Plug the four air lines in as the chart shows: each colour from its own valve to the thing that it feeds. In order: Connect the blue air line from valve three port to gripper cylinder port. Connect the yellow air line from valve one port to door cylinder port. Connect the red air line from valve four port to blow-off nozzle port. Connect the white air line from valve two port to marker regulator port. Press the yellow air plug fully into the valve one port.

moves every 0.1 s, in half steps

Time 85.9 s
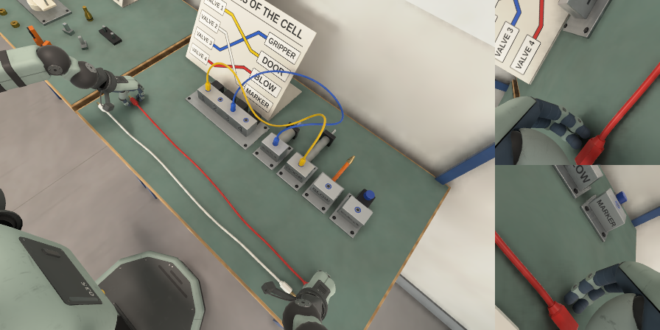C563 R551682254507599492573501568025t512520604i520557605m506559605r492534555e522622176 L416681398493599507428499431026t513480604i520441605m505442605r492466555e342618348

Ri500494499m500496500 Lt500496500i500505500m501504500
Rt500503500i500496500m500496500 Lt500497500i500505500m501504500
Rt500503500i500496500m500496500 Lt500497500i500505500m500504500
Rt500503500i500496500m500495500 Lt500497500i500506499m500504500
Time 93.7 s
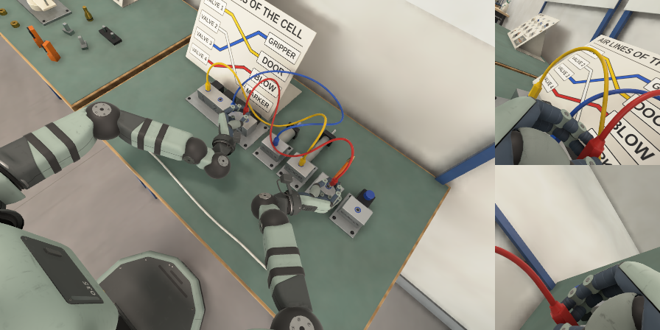C563 R568662317564511576576500435011t512526604i519549605m504550605r492536547e527628233 L508660374575513565565502424011t513473604i519449605m505450605r492464547e421636343

R503514509 L503516503
R499510501 L499512499
R499508499 L496510498
R497508500 L497508497
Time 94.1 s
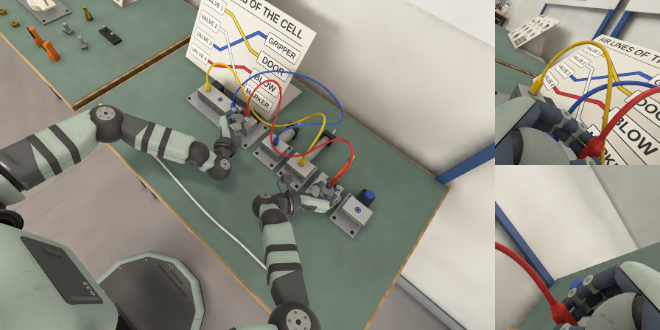C563 R569665318564511576576501435011t512526604i519549605m504550605r492536547e526629235 L508663374575512565566503425011t513473604i519449605m505450605r492464547e423636341

R497508500 L499508499
R499508499 L497508500
R497508500 L497506500
R497508500t499521492
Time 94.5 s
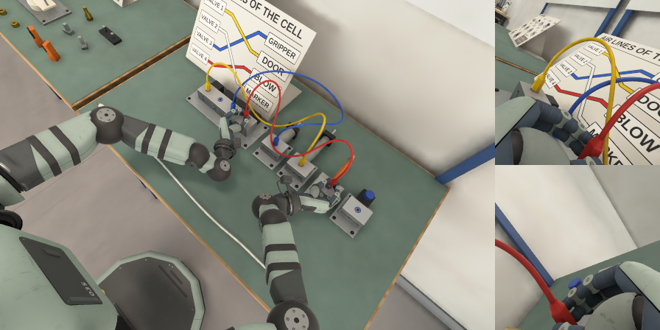C563 R568665318565510576576501435011t513526604i520549605m505550605r492536547e526629235 L508665374575512565566503424011t513473604i519449605m505450605r492464547e423637341

hold
hold
L499504501
L500508500
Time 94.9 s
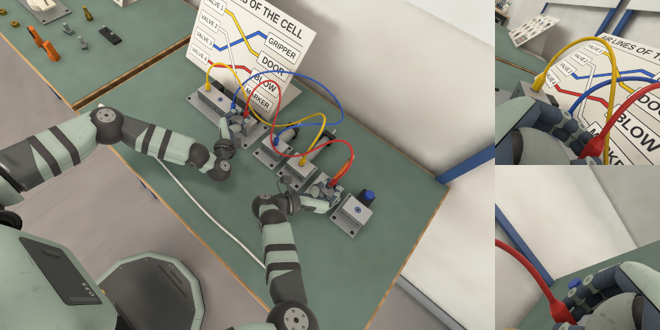C563 R569665318565510576576501435011t513526604i520549605m505550605r492536547e526629235 L508665374575512565566503425011t513473604i519449605m505450605r492464547e423637341

hold
hold
hold
R497498500
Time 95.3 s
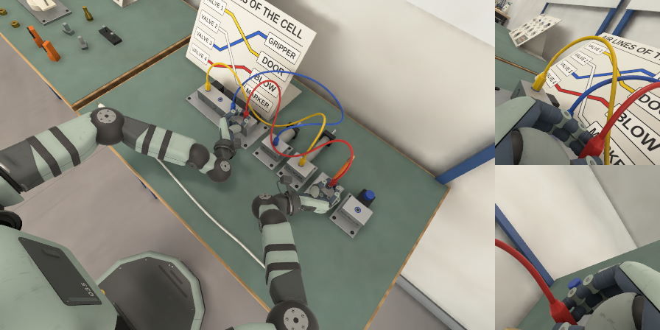C563 R568665318565510576576501435011t513526604i520549605m505550605r492536547e526629235 L508665374575511565566503425011t514473604i519449605m505450605r492464547e424637340

R497490500
R499490501
hold
hold
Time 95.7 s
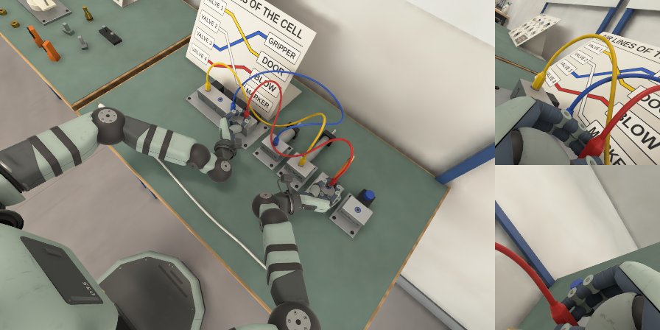C563 R568664318564511576576501435010t511526604i519549605m504550605r492536547e526629235 L508666374575512565566503425011t513473604i519449605m505450605r492464547e424637340

L496500498
Lt499481492m500509496
hold
hold
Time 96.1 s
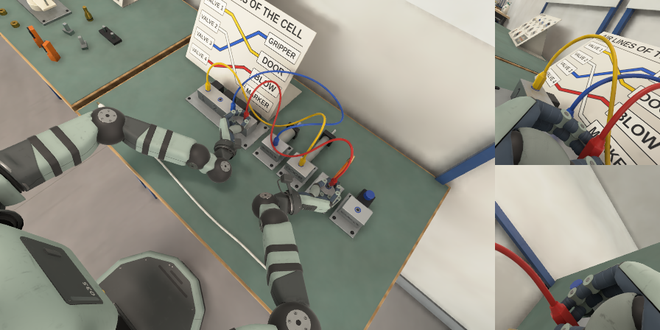C563 R568664318564511576576501435010t511526604i519549605m504550605r492536547e526629235 L508666374575512565565503424011t513473604i519449605m506450605r492464547e424637340

hold
R497496500
hold
hold
hold
